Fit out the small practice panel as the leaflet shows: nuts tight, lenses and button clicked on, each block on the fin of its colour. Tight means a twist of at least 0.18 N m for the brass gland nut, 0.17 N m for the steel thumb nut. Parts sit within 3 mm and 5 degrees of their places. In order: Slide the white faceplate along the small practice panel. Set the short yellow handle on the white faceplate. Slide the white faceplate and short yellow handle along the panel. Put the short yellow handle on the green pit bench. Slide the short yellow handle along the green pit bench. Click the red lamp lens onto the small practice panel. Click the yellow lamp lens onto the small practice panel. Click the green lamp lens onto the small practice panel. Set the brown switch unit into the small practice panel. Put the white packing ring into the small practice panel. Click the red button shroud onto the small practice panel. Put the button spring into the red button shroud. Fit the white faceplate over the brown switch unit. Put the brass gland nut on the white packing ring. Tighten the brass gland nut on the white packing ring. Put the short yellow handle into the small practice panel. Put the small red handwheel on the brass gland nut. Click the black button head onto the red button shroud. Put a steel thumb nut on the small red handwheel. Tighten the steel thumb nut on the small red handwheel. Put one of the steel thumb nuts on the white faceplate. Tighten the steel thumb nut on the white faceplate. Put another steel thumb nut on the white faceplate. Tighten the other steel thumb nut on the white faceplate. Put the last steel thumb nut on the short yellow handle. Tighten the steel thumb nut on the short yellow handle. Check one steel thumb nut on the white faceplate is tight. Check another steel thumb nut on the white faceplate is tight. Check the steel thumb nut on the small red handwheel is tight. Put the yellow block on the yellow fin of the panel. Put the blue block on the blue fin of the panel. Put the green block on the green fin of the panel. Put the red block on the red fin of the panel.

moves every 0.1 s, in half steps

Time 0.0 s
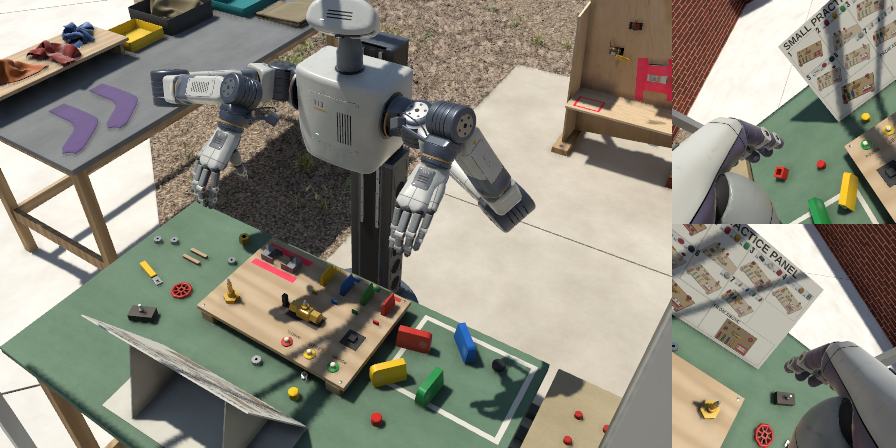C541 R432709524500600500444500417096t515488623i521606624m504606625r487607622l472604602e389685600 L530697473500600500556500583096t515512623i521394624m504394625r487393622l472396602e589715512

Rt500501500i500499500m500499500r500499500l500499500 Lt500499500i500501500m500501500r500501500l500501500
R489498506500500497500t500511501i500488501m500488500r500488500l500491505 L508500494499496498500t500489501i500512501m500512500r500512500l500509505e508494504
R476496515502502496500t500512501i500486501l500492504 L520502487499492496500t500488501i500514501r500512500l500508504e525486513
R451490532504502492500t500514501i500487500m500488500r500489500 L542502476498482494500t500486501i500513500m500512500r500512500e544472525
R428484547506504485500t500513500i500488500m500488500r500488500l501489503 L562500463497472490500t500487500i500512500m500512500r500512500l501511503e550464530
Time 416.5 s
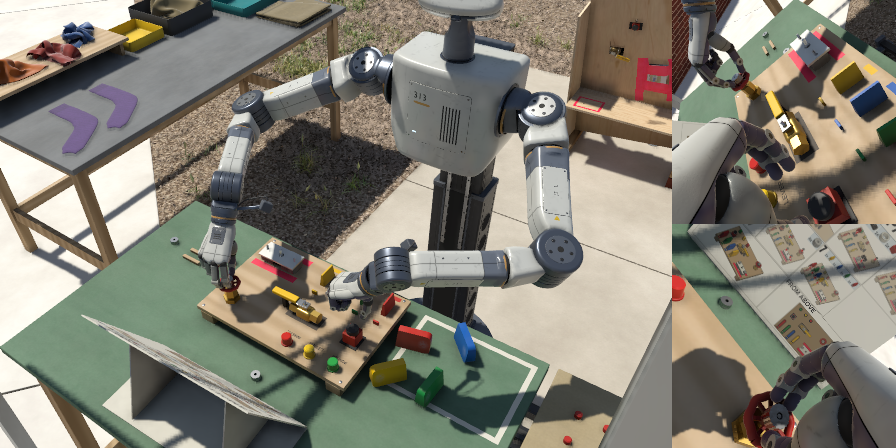C541 R427763507500600500475500403023t515527624i524566625m506566625r490540566l479539559e438712613 L501754472499600501583501444041t515481624i524425626m507426625r490460566l478461560e600712465

Rt500504500i500495500m500495500
Rt500503500i500499500m499500500
Rt500503500
Rt500506499i499496499m500496499
Rt502516495i498490497m500490496r500500497l500500498
Rt503525490i498485495m500486494
R500502500500508500500t503525490r500500497l501500497
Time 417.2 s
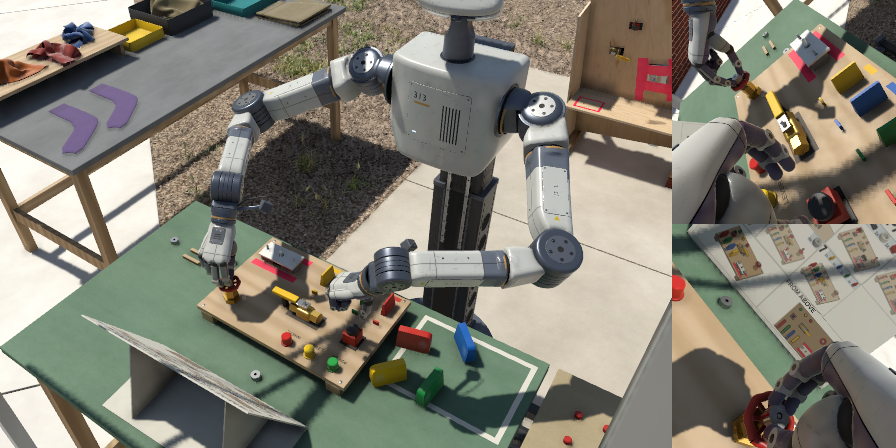C541 R427763507500600500475500403014t515533624i524562625m506561625r490540564l479540558e438712613 L501754472499600501583501444041t515481624i524425626m507426625r490460566l478461560e600712465

R502500499500542500500t503526489i498485494m499486494r500500497e510524493
R502500499500578500500i497485495l501501498
R500500497500598500500r500500497l500500498
R499500498501602502500t507525490i497487496m500484493l500500498
R499500498501604502500t508525490r500501497l500500498
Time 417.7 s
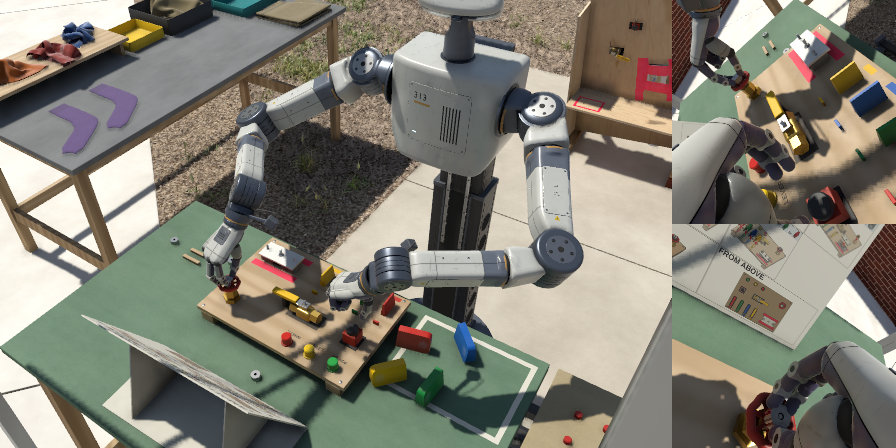C541 R427763507500600500425500434011t510534623i525558625m505562626r490540560l479540554e441720607 L501754472499600501583501444041t515481624i524425626m507426625r490460566l478461560e600712465

R500500500501596502500
R498500501500560500500t513525490i497491496m499483492r500501498l500501498
hold
Rt519525490i497494497m498481491r500501498
hold
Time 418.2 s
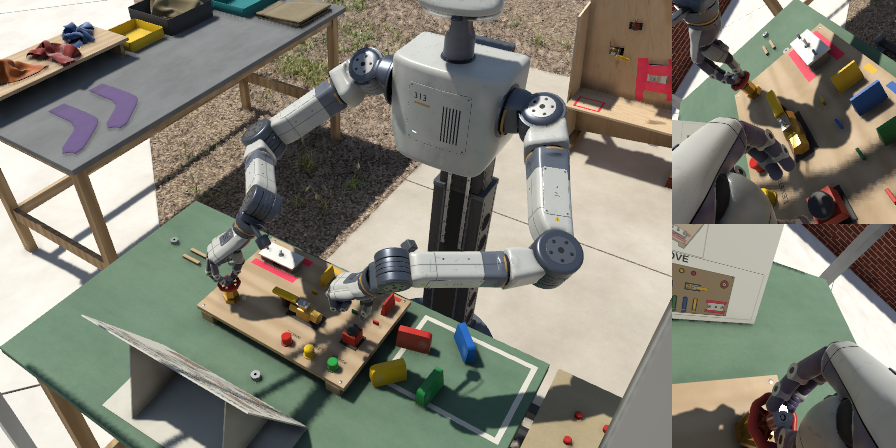C541 R428763506500600499404499472009t505535622i524555624m506563626r490541557l478541552e445725597 L501755472499600501583501444041t515481624i524425626m507426625r490460566l478461560e600712465

Rt517524490i498493497m500482491l500501499
Rt510512497i499497499m501491497
R496498505t499500500i501500500m501500500r500500501l500500501
R498498504502502499500t499497500i500502500m499502500l500499501
Rt500496500i500504500m500504500
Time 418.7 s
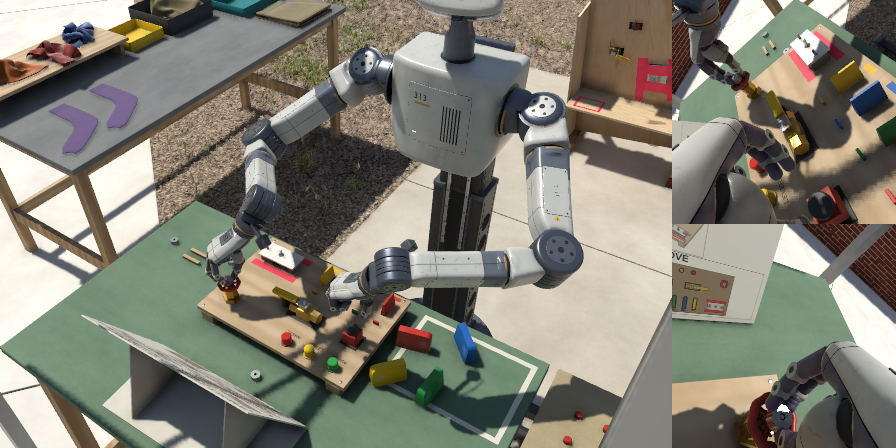C541 R428763506500600500404500472012t504534622i525556624m506565627r490542557l478541552e445725596 L501755472499600501583501444041t515481624i524425626m507426625r490460566l478461560e600712465

Rt504488501i500513500m500510499r500499502l501499502
Rt507487502i500519501m500511499r500500504l501498503
Rt507490501i498516500m500506499r500499503l501498503
Rt506496501i498506501m501501500l500499505
Rr500500502
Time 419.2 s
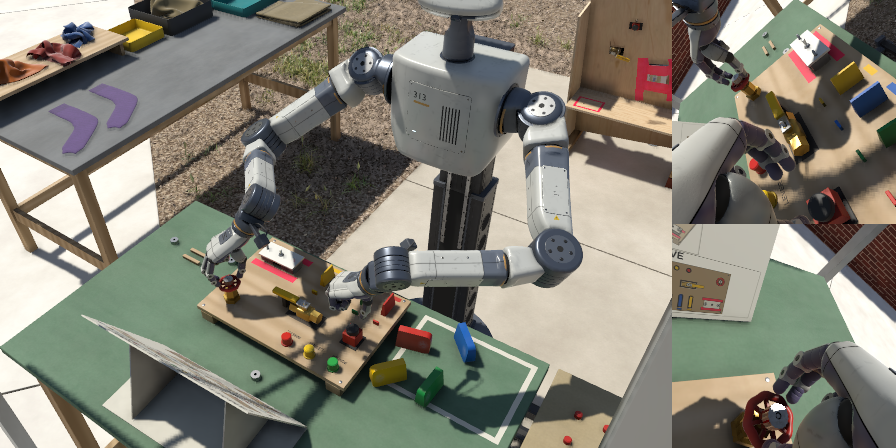C541 R427763507500600500404500473040t513520624i524576625m506575625r490541561l479539556e445725596 L501754472499600501583501444041t515481624i524425626m507426625r490460566l478461560e600712465

Rr500500502
R496492505500502500500t501500500i500499500m500499500r500500502l501500502
R489480516500506500500i500499500r500500502
R469480539500514500500r500500502
R447490566500524500500r500500502
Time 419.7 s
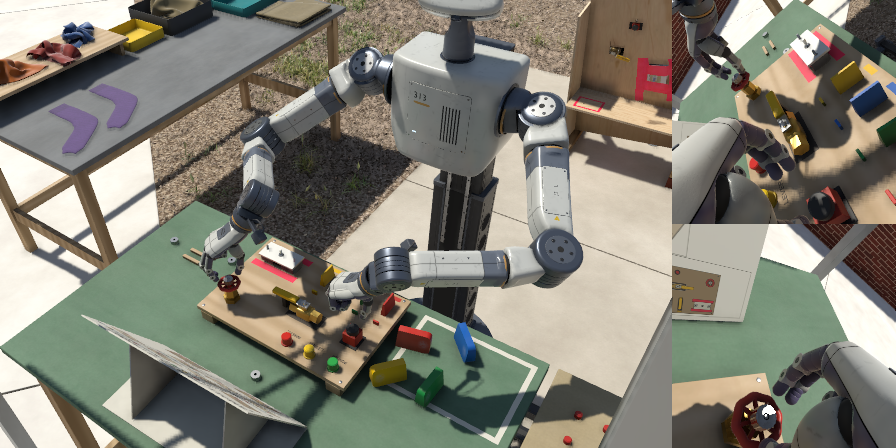C541 R425760510500600500403500477039t515520624i523574626m506574626r490541564l479539560e444723598 L501754472499600501583501444041t515481624i524425626m507426625r490460566l478461560e600712465

R430504586500532500500r500500502e486482561
R425512590500536500500
R425516592500536500500
R426520594500536500500
R427522596500536500500
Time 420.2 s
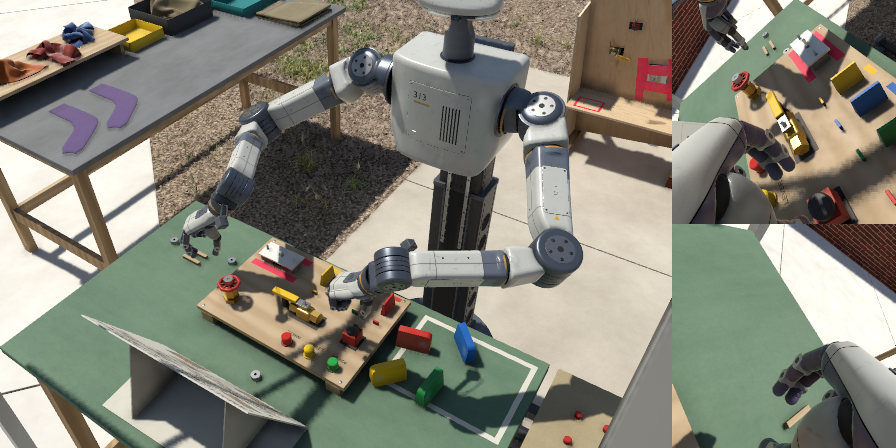C541 R407763532500600500400500506039t515520624i523574626m506574626r490541566l479539560e441720614 L501754472499600501583501444041t515481624i524425626m507426625r490460566l478461560e600712465

R427526593501536502500
R427528593501536502500e497482542
R428528590500536500500
R429528589500536500500
R431532590500536500500
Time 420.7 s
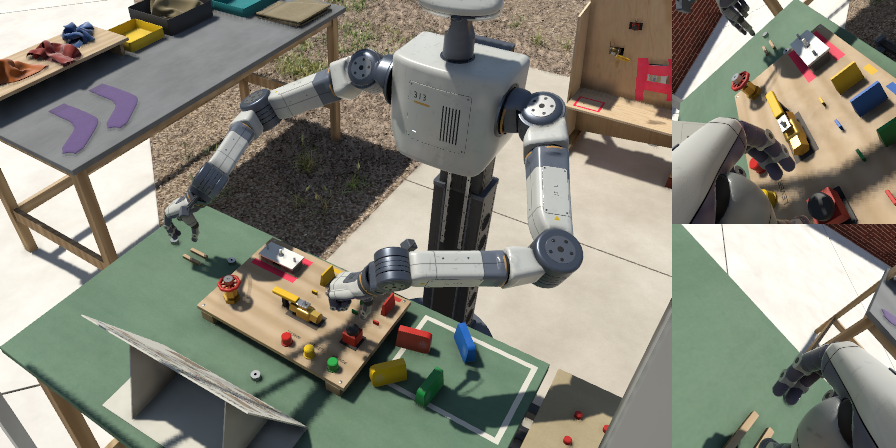C541 R389770555500600500407500537039t515520624i523574626m506574626r490541566l479539560e441716624 L501754472499600501583501444041t515481624i524425626m507426625r490460566l478461560e600712465

R435538587501534502500
R441544578501530502500
R456544554500520500500
R477538530500512500500
R493526510
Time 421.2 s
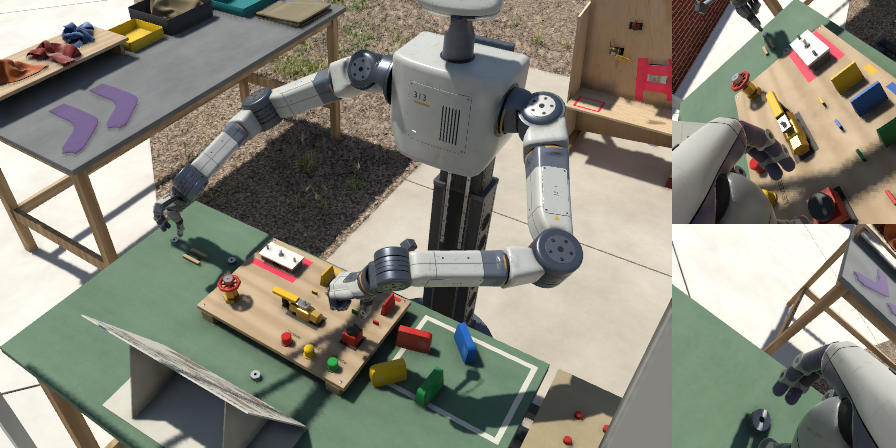C541 R377780571500600500417500556039t515520624i523574626m506574626r490541566l479539560e442718626 L501754472499600501583501444041t515481624i524425626m507426625r490460566l478461560e600712465

hold
hold
hold
hold
R497510500i500499500m500499500
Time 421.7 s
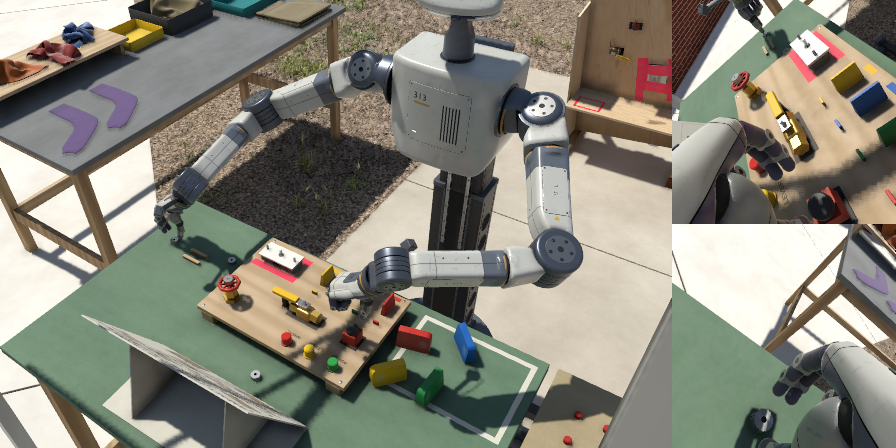C541 R377781571500600500417500556039t515520624i523574626m506574626r490541566l479539560e443718626 L501754472499600501583501444041t515481624i524425626m507426625r490460566l478461560e600712465

R494520499t501508499i500496499m500496499l500500499
R497530500t500504500i500496500m500496500l500501500
R497532500t501509498i500495499m500495498r500500499l500501499
R500528500t500499500i500501500m499500500r500499500l500500501
R502520499i500501500m500501500
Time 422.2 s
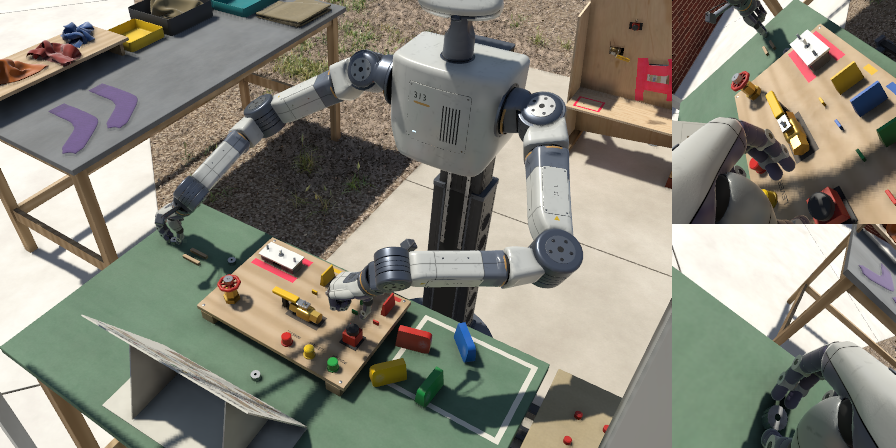C541 R376788571500600500417500556028t515526623i523570625m506569625r490540566l479539560e444721624 L501754472499600501583501444041t515481624i524425626m507426625r490460566l478461560e600712465

Ri500501501m500501501
hold
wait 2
Rt500504501i500494500m500495500
hold
Rt500504500i500494499m500495500
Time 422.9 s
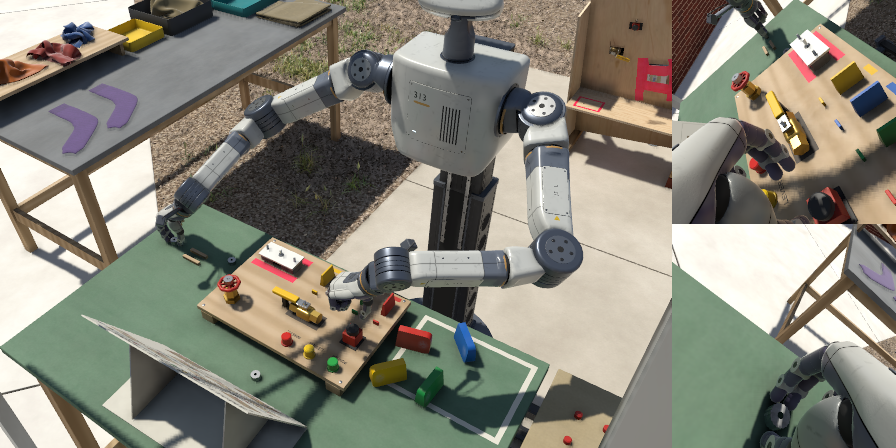C541 R376789571500600500417500556024t515527625i523565626m506566625r490540566l479539560e444721624 L501754472499600501583501444041t515481624i524425626m507426625r490460566l478461560e600712465

Rt500506500i500493500m500495500
Rm500495500
Rt500504500i500495500m500495500
Rt500503499i500498499m500499499l500500499
R500502500t501508497i499496498m500498498r500501499l500500498
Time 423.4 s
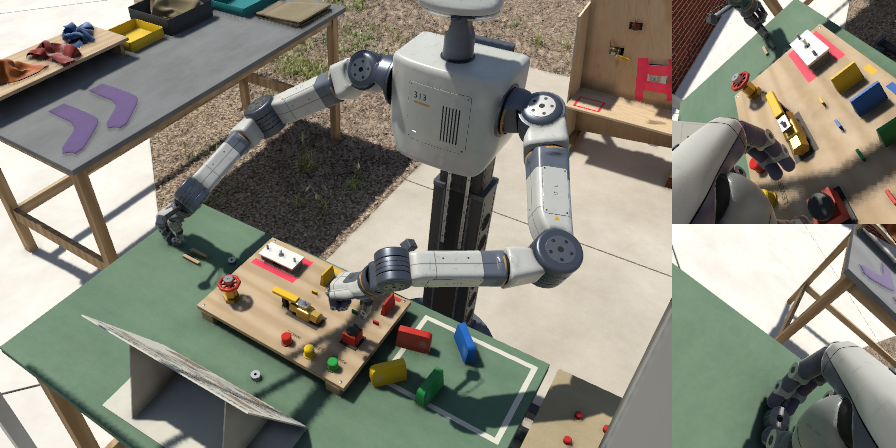C541 R376789571500600500417500556016t515530625i524560626m506561626r490540566l479539560e444721624 L501754472499600501583501444041t515481624i524425626m507426625r490460566l478461560e600712465

Rt501512496i499495498m500496498r500500497l501500497
Rt501512496i499494498m500495498
R500498500t501511497r500500497l501501497
R500494500r500500497
R498488501l500500498e494488505
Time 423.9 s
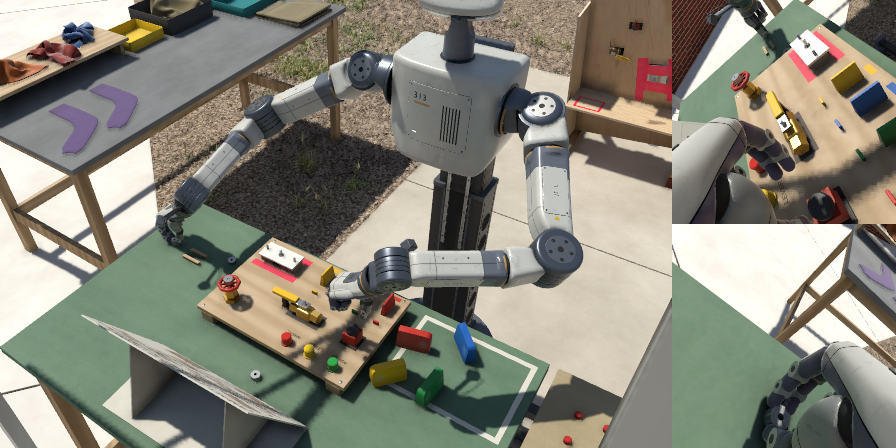C541 R376789571500600500417500556014t515532624i524560625m506562625r491540562l479540556e444721624 L501754472499600501583501444041t515481624i524425626m507426625r490460566l478461560e600712465

R498476501r500500497l500500498
R500464500
R500456497r500500497l500501498
R500454500
R500470500
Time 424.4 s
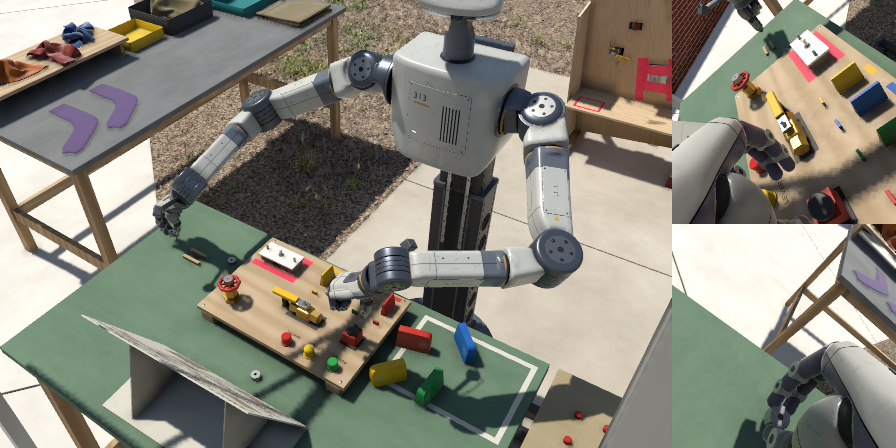C541 R376780571499600500417499556014t515532624i524560625m506562625r491540558l479540553e442717626 L501754472499600501583501444041t515481624i524425626m507426625r490460566l478461560e600712465

Rr499501499l500501498
hold
hold
Rr500502499
Re511522494
Re520540493
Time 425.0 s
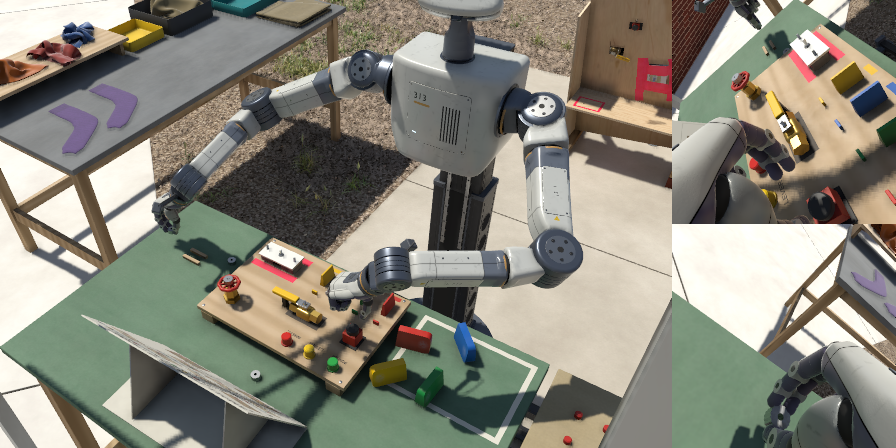C541 R376778571500600500417500556014t515532624i524560625m506562625r490542556l478541551e443718626 L501754472499600501583501444041t515481624i524425626m507426625r490460566l478461560e600712465

R500502500e524548489
Re523546487
Re525546483
Re528546481
Re529544478
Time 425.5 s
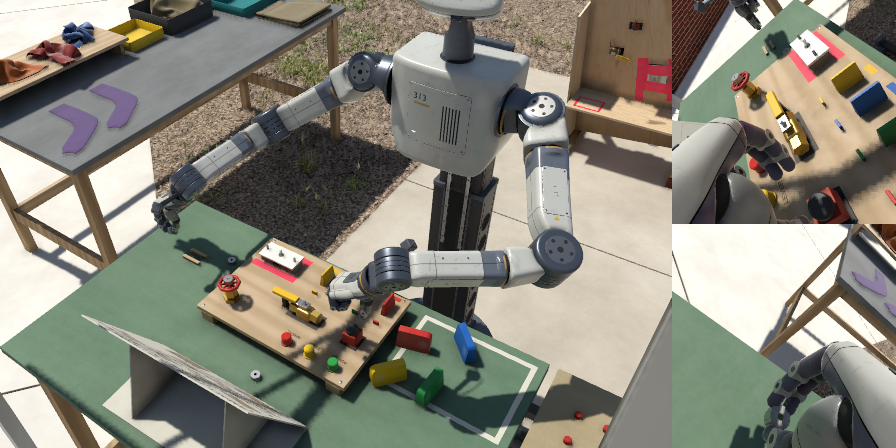C541 R376779571500600500417500556014t515532624i524560625m506562625r490542556l478541551e449730623 L501754472499600501583501444041t515481624i524425626m507426625r490460566l478461560e600712465

hold
hold
hold
hold
R507492500500490500500
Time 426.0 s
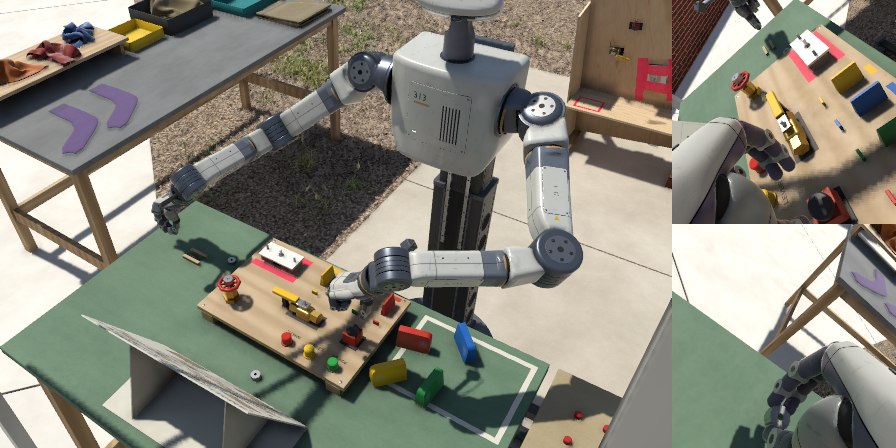C541 R376779571500600500417500556014t515532624i524560625m506562625r490542556l478541551e451733621 L501754472499600501583501444041t515481624i524425626m507426625r490460566l478461560e600712465

R515484496500476500500
R527480492500456500500
R539482485500440500500
R545484483500430500500
R544484482500426500500
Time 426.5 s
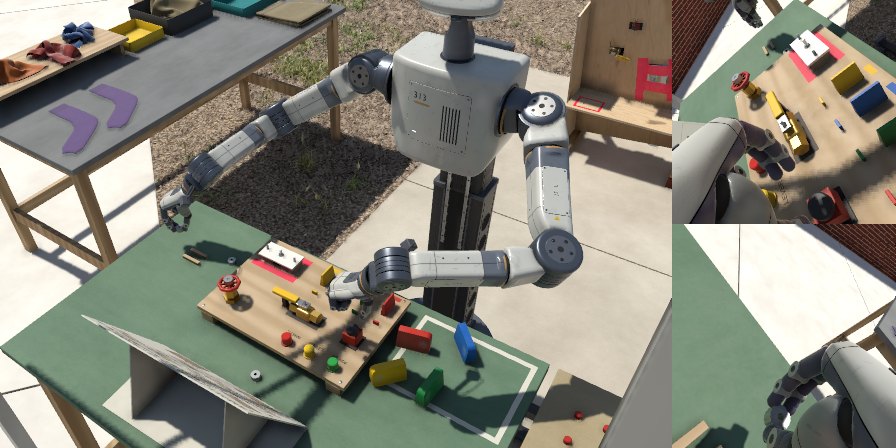C541 R384774568499600500401499514014t515532624i524560625m506562625r490542556l478541551e452729634 L501754472499600501583501444041t515481624i524425626m507426625r490460566l478461560e600712465

R544486482500426500500
R545486481499426498500
R547488482499426498500
R545486483499426498500
R548488484499426498500
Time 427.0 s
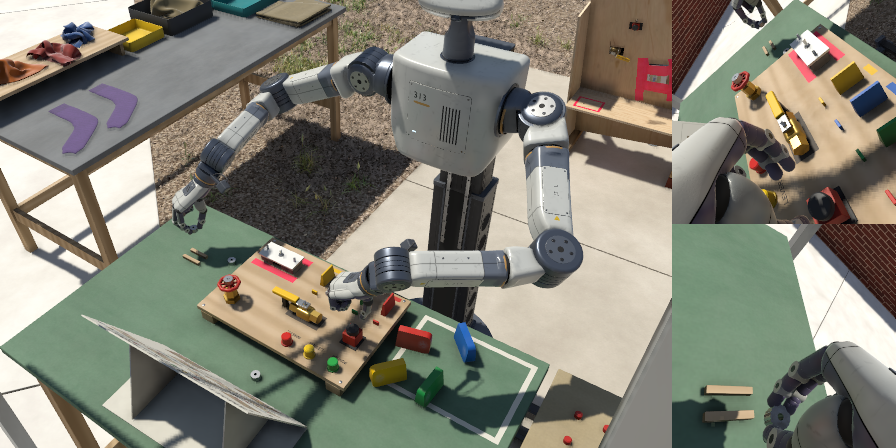C541 R395771564499600501412500452014t515532624i524560625m506562625r490542556l478541551e453717649 L501754472499600501583501444041t515481624i524425626m507426625r490460566l478461560e600712465

R548490484499426498500
R547492482499426498500
R545490483497426500500
R545488483497426500500
R544490485499426498500
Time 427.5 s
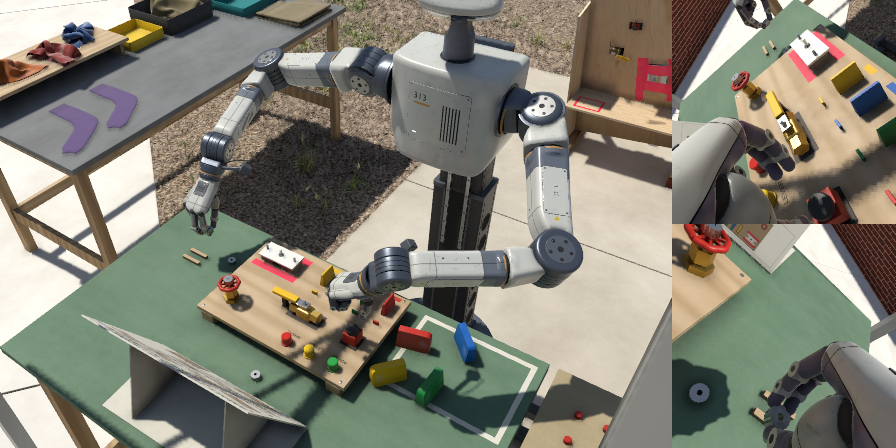C541 R407769560499600500457500410014t515532624i524560625m506562625r490542556l478541551e449701655 L501754472499600501583501444041t515481624i524425626m507426625r490460566l478461560e600712465

R544490485499426498500e492496489
R542490483499426498500
R545492481499424498500
R547492482500424500500
R547490482499424498500
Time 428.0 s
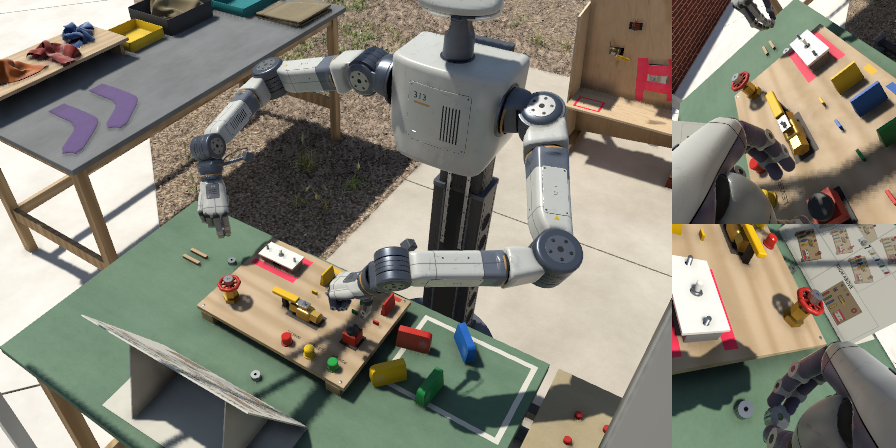C541 R418767556500600500520500402014t515532624i524560625m506562625r490542556l478541551e448706651 L501754472499600501583501444041t515481624i524425626m507426625r490460566l478461560e600712465

R545490483499426498500
R547490482500426500500
R548492484500426500500
R547492482502426499500
R547494482502426499500
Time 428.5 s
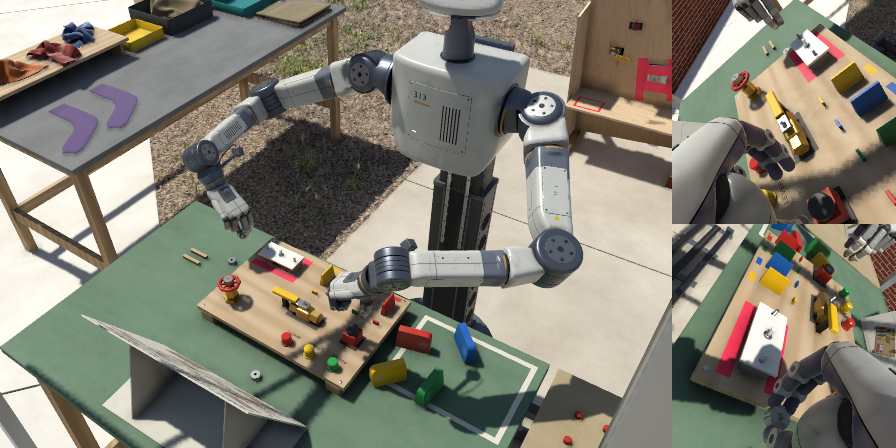C541 R430764551500600499575499433014t515532624i524560625m506562625r490542556l478541551e446716638 L501754472499600500583501444041t515481624i524425626m507426625r490460566l478461560e600712465

R544494482500426500500
R545496483500426500500
R545496483502426499500
R547498482502428499500
R544500482500432500500e487496440
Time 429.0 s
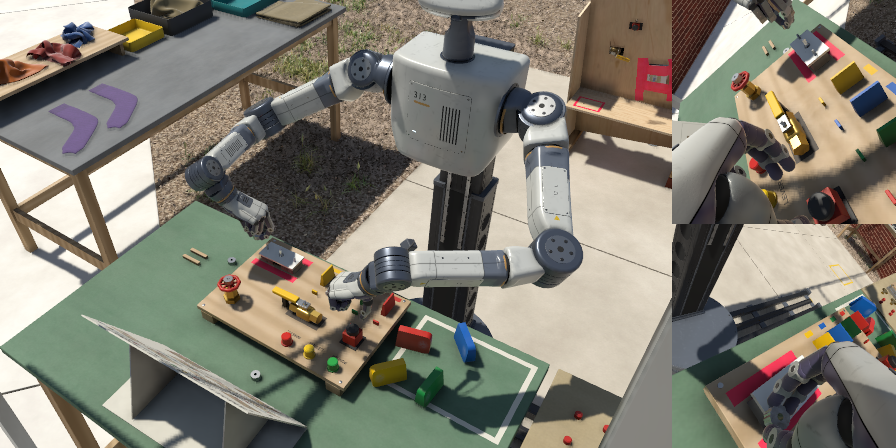C541 R441764547501600500600499490014t515532624i524560625m506562625r490542556l478541551e444722622 L501754472499600501583501444041t515481624i524425626m507426625r490460566l478461560e600712465

R538506484500438500500e480476450
R524510489500456500500e483476465
R515516494502474499500e492490476
R506512498502490499500t500509498i498493498m500494498l500501500e497498490
hold
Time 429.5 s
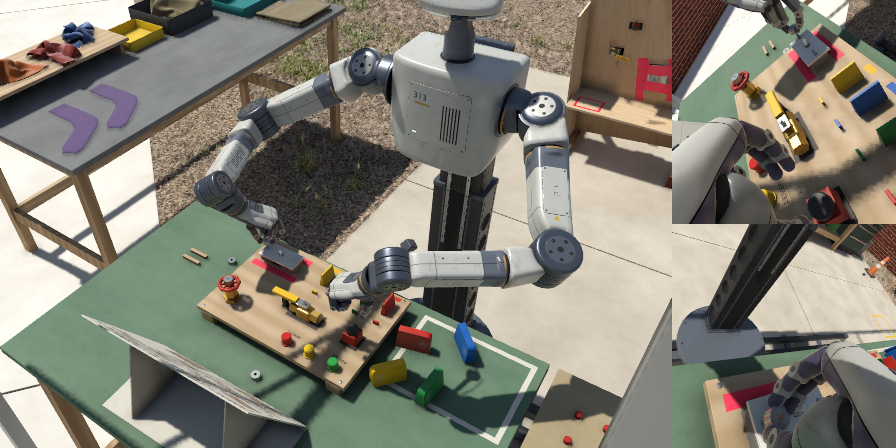C541 R446766545501600501598499519014t515531624i524559625m506561625r490542556l478542551e441718614 L501755472499600501583501444041t515481624i524425626m507426625r490460566l478461560e600712465

hold
Rt501511497i499495498m500496498
hold
R500502500498500501500
R501506502
R501510502
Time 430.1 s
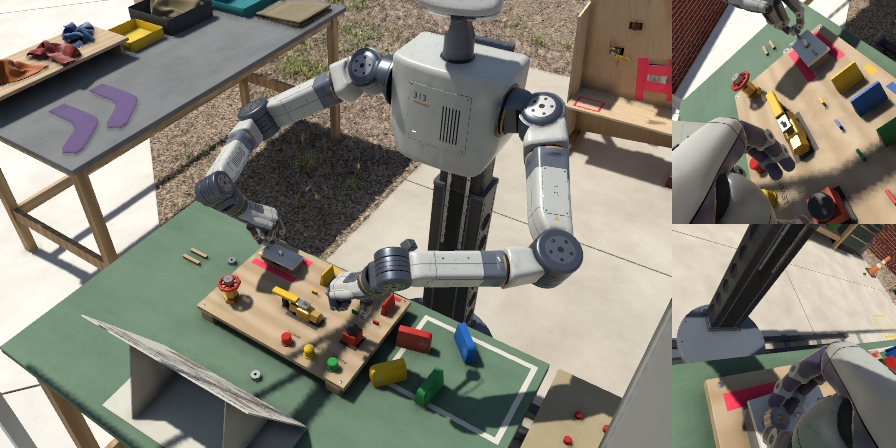C541 R446767545501600500598499519014t515531624i524559625m506561625r490542556l478542551e441718614 L501754472499600501583501444041t515481624i524425626m507426625r490460566l478461560e600712465

R501512502
R500514500
R500514500
R500512500
R500510500
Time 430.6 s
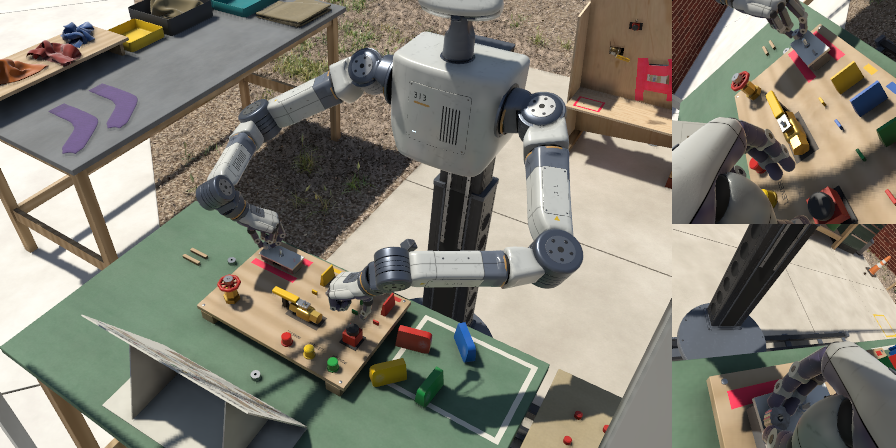C541 R446770545501600500598499518014t515531624i524559625m506561625r490542556l478542551e441719614 L501754472499600501583501444041t515481624i524425626m507426625r490460566l478461560e600712465

R500508500
R500506500
hold
hold
R500504500500546500500
R501504502500592500500
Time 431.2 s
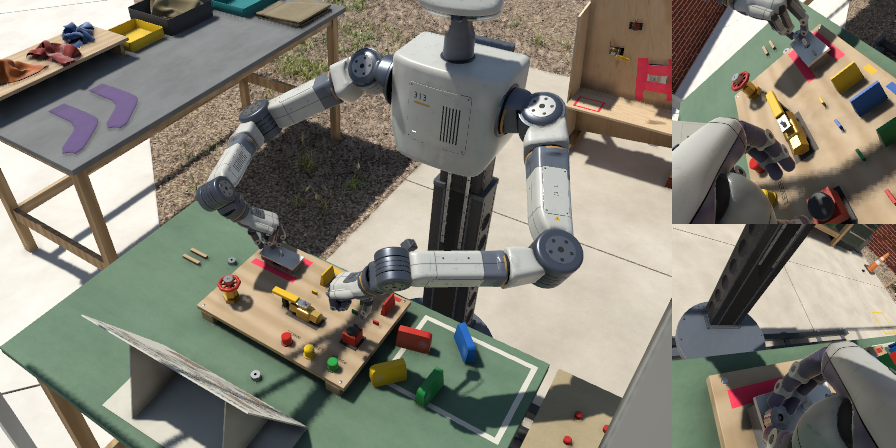C541 R446771545500600500600500510014t515531624i524559625m507561624r490542556l478542551e442720616 L501755472499600501583501444041t515481624i524425626m507426625r490460566l478461560e600712465

R501502502500620500500
R501502502500622500500
R500502500499624498500e509440604
R500502500497620500500
R500502500497606500500
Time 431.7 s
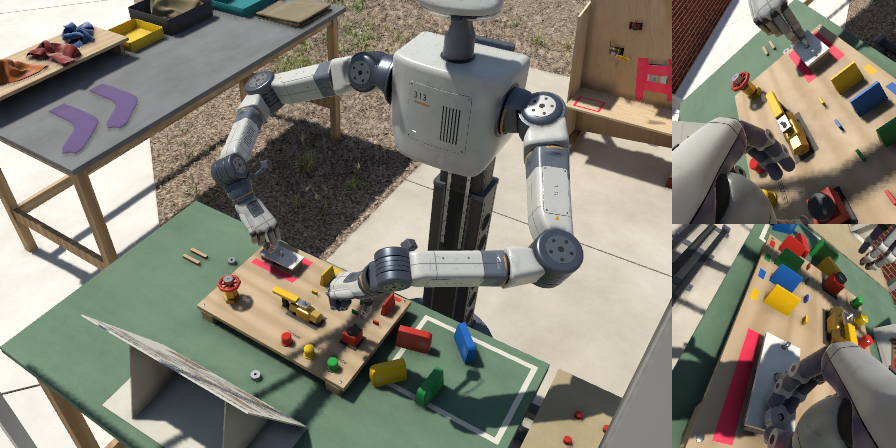C541 R446771545500600500560500420014t514532624i524560625m507562625r490542556l478542551e444709640 L501754472499600501583501444041t515481624i524425626m507426625r490460566l478461560e600712465

R500502500498592501500
R500502500499582498500
R502502499499578498500e512494526
R502502499497576500500e528542524
R502502499498578501500e542582519
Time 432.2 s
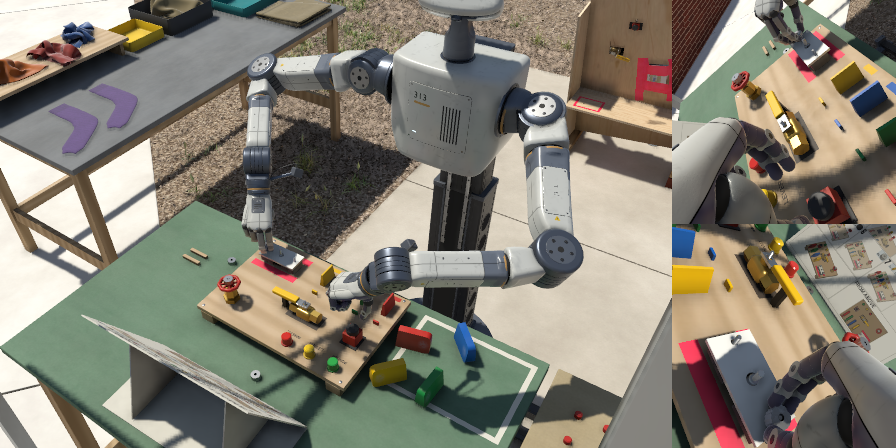C541 R447771545500600499494499400014t514532624i524559625m507562625r490542556l478542551e446704649 L501754472499600501583501444041t515481624i524425626m507426625r490460566l478461560e600712465

R499502498500592500500
R498502497500610500500
R498500497500620500500
R496500498500624500500
R496500498500622500500t503510497m499495498
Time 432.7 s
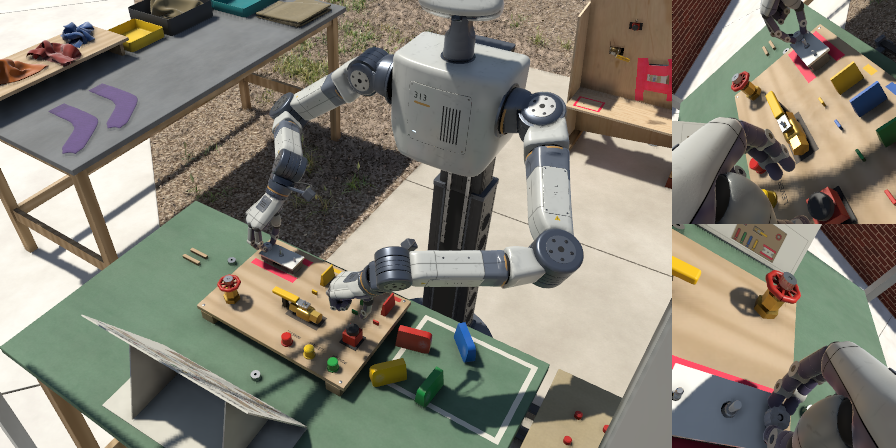C541 R447771545500600498417499444014t515531624i524560625m507561625r490542556l478542551e461735642 L501754472499600501583501444041t515481624i524425626m507426625r490460566l478461560e600712465

R498500497501618502500
R500500497503584500500
R500500497503542500500
hold
hold
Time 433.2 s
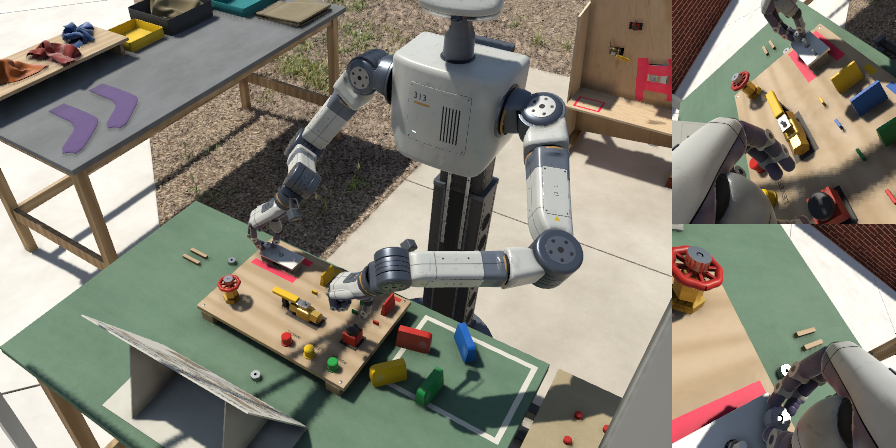C541 R447771544499600499400499499014t515531624i523559625m506561624r490542556l478542551e470750624 L501754472499600501583501444041t515481624i524425626m507426625r490460566l478461560e600712465

hold
hold
R501498502t501510498i499496499m500497499
R502498503t501504499i500498499m500499499
R502498503t500499500i500501500m500501500
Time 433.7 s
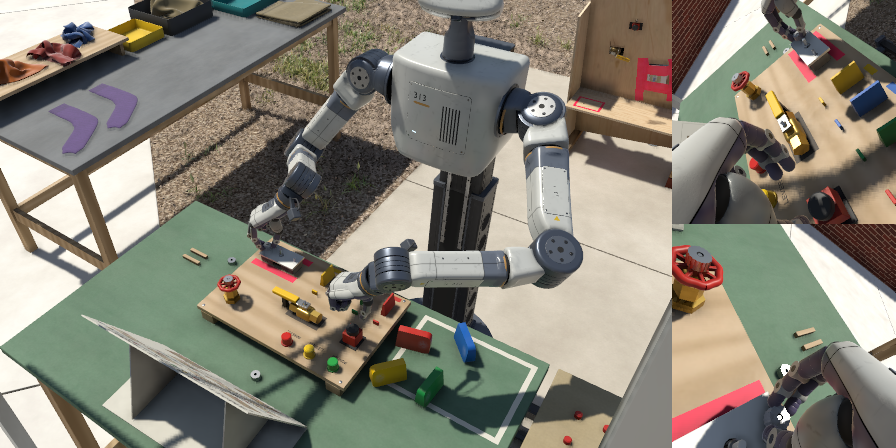C541 R447771544499600499400499499015t516531624i524560625m506562624r490542556l478542551e470750624 L501755472499600501583501444041t515481624i524425626m507426625r490460566l478461560e600712465

R502498503500494500500t500497500i500502500m500502500
R502498503500458500500t500496500i499503500m500503500
R500500503500416500500
R498500504500392500500e443402614
R500500503500386500500i500502500
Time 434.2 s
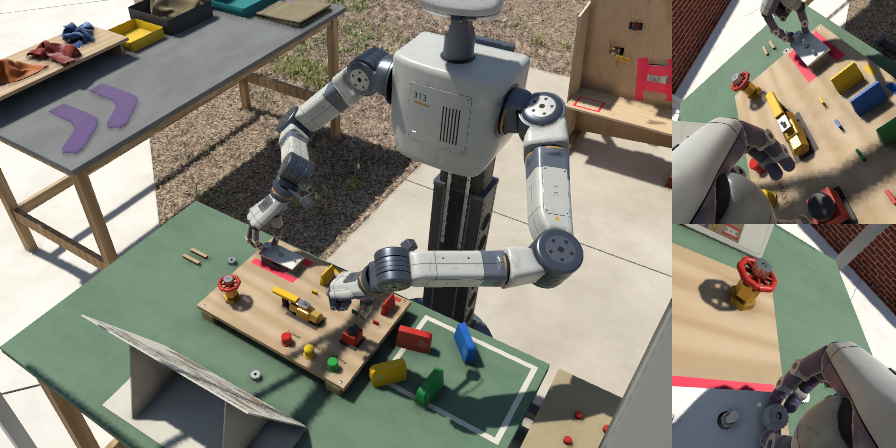C541 R447771545499600500415499447022t515527624i523564625m506565625r490542556l478542551e464740638 L501754472499600501583501444041t515481624i524425626m507426625r490460566l478461560e600712465

R501500502500386500500
R500500500499388498500
R500498500499396498500
R499496498499402498500i500499500e441374502
R497498500497410500500i501500500r500499502l500499501e453402488
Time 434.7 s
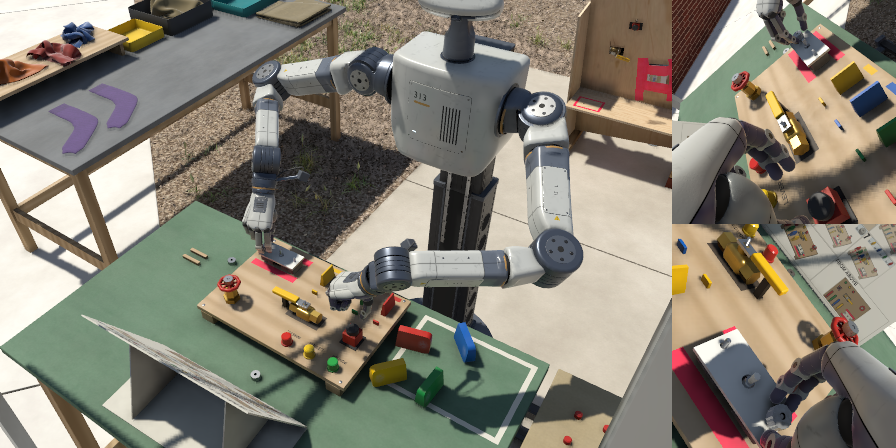C541 R447771545499600501489501401023t515527624i523565625m506565625r490542556l478542551e448709650 L501754472499600501583501444041t515481624i524425626m507426625r490460566l478461560e600712465

R493498500497418500500
R496500501499422498500i500501500m500501500l501498503
R497498500499418498500r500500502l501498503
R499500498499408498500m501501501r500499506l501499505
R499500498499398498500i500501500l500499504
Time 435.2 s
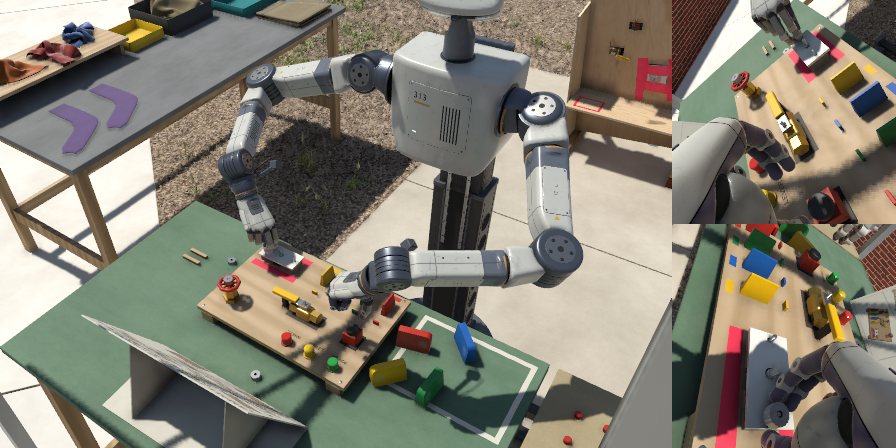C541 R446771545500600499558500419024t515527624i524566625m506566625r490541562l479539556e444708643 L501754472499600500583501444041t515481624i524425626m507426625r490460566l478461560e600712465

R500500497500390500500r500499504l500500504
R500500497501388502500r500500502l500500502
R500500497501386502500r500500502l500500502
R499502498501386502500
R499504498503386500500e488508398
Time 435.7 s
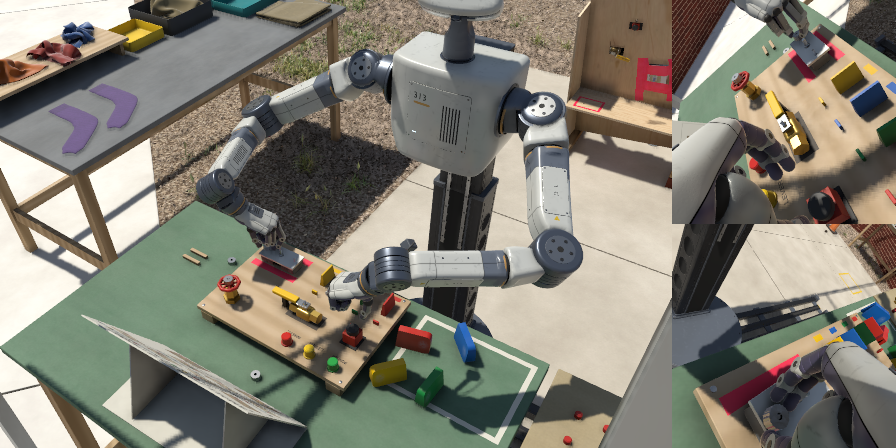C541 R446771544500600498600500501025t515527624i524567625m507566626r490540566l478539559e442720621 L501754472499600501583501444041t515481624i524425626m507426625r490460566l478461560e600712465

R499506498504406502500l501500500e485488421
R497502500502446503500
R498502501501482502500
R500500503
hold
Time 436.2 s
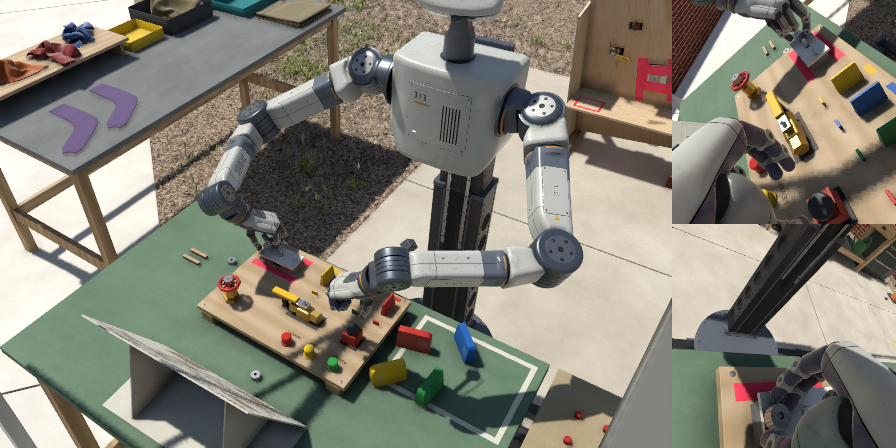C541 R446771544500600499594500534025t515527624i524567625m507566626r490540566l479539559e440718611 L501754472499600501583501444041t515481624i524425626m507426625r490460566l478461560e600712465

hold
hold
Rt500504500i500495500m500494500
hold
Rt500504500i500495500m500494500
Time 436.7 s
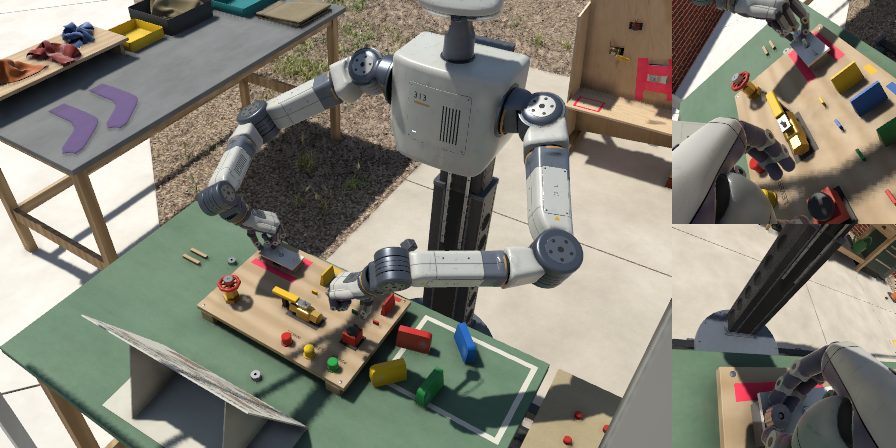C541 R446771544500600499594500534018t516530624i524563625m507563626r490540566l479539559e440718611 L501754472499600501583501444041t515481624i524425626m507426625r490460566l478461560e600712465

Rt499504500i500495500m500500499
Rt499499500i500495500
Rt500501499i500498499m500496498
Rt501506498i499497498m499493498r500500499l500500499
Rt501511497i499495498m499491498r500500497l500500497
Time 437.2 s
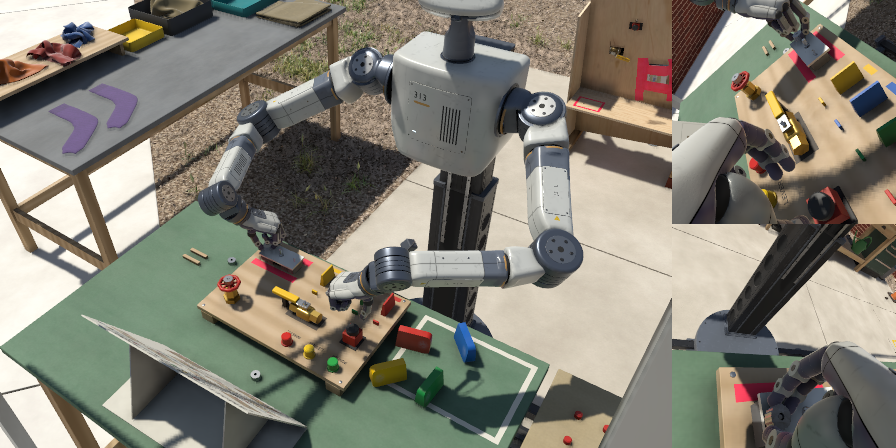C541 R446771544500600499594500534015t515531624i524561625m506562625r490540565l479539559e440718611 L501754472499600501583501444041t515481624i524425626m507426625r490460566l478461560e600712465

R499500498500520500500t501514496i498493498m499491497
R499500498501560502500t501514496i499492498m500491497r500500497l501500497
R497500500501594502500m500491496r500500497l501501498
R498500501500610500500t500514496l501501498
R498500501499612498500r500500497l500500498e506464601
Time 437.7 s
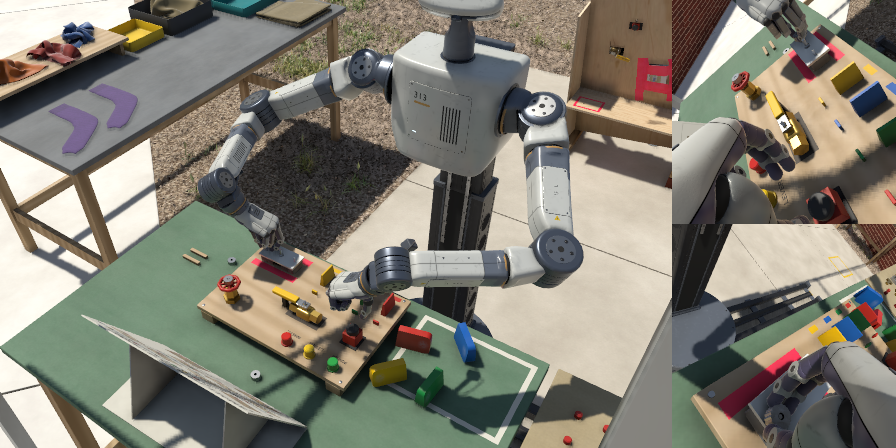C541 R446771545500600500596500472013t515532624i524559625m507562626r490540561l479540555e441717623 L501754472499600501583501444041t515481624i524425626m507426625r490460566l478461560e600712465

R496500501497614500500m499490496l500500498
R496500501498612501500i498494498r500501497l500500498
R497500500498604501500
R497502500498598501500t501513496l500501498
R497502500497588500500r499501499
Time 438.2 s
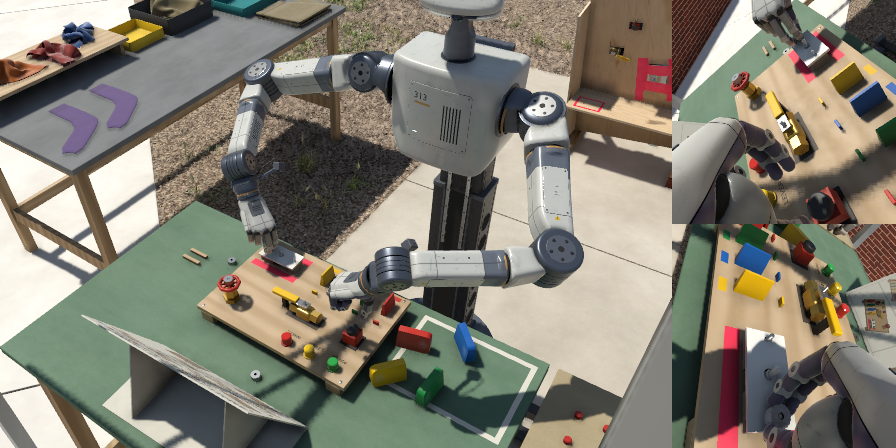C541 R446771545499600501539501408013t516532624i524560626m506562626r491541557l479541552e443704643 L501754472499600501583501444041t515481624i524425626m507426625r490460566l478461560e600712465

R498502501497582500500
R498502501500578500500e508486524
R500502500500576500500t500513496r500501499l500501500e519524521
R500502500500578500500e529560518
R498502501498584501500
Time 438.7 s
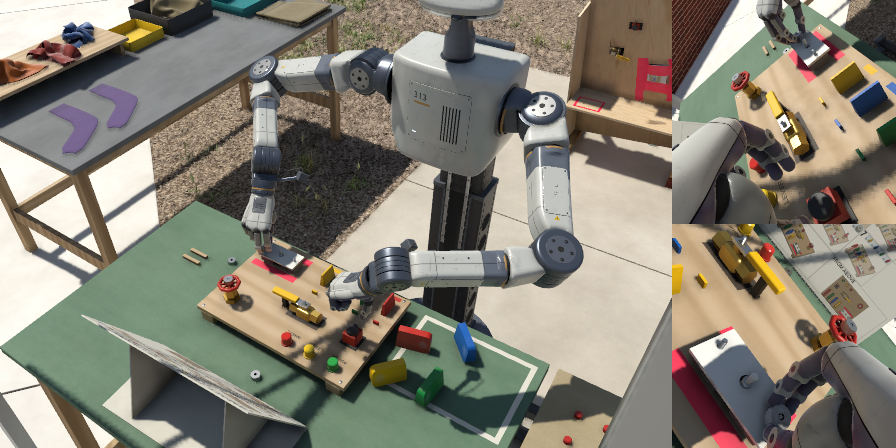C541 R447771545500600500474500404013t515532624i524560625m506562626r490542556l478542551e446704649 L501754472499600501583501444041t515481624i524425626m507426625r490460566l478461560e600712465

R498502501498598501500e546612491
R500502500500608500500
R500500500500612500500
R502500499501596502500
R503500500501558502500
